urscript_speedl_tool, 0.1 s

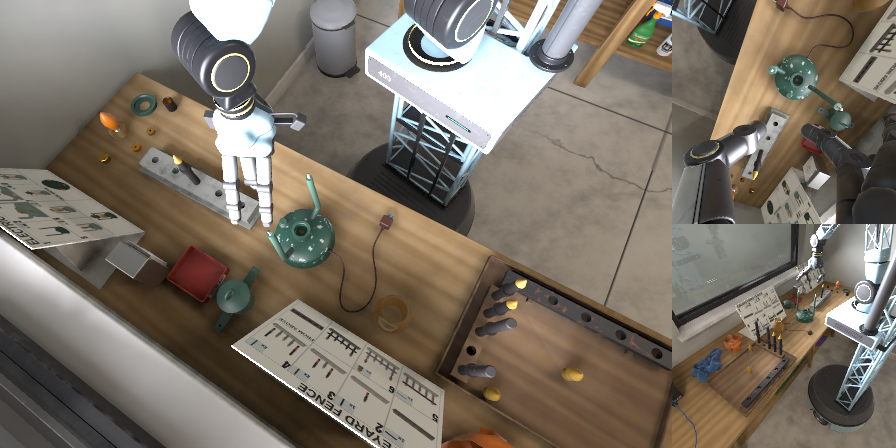R -182 636 378, 0 100 0, -10 0 -99, 46, tips 0 -36 176, 30 124 157, 0 34 178, -30 124 157. Base. Camera 974, -6 93 36, 100 6 0

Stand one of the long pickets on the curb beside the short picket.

speedl(in_tool([0.191, 0.062, -0.004, 0.00, 0.00, -0.37]), a=5)
rq_move(178)
set_thumb([0.000, 0.000, 0.000])
set_index([0.000, 0.000, 0.000])
set_middle([0.000, 0.000, 0.000])
set_ring([0.000, 0.000, 0.000])
set_base([0.000, 0.000, 0.00])
